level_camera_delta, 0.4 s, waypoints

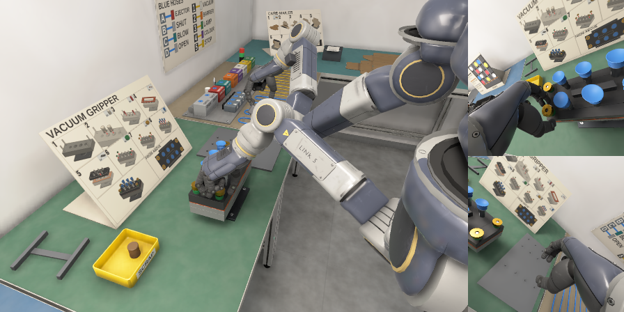R 88 407 894, 0 100 0, -97 0 23, 37, tips 15 21 124, 24 73 125, 6 73 126, -10 41 66, -22 39 60. L -32 479 538, 0 100 0, 100 -1 4, 35, tips 15 -22 124, 24 -72 125, 6 -72 126, -10 -41 65, -22 -40 59. Base. Camera 1411, 0 57 82, 100 0 0

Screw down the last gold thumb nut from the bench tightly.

R499500500500500500501t500499500i500500499m500500500r500500500l501500500 L499498501499425501501t500501500i500500500m500500500r500500502l501501501 B500500500
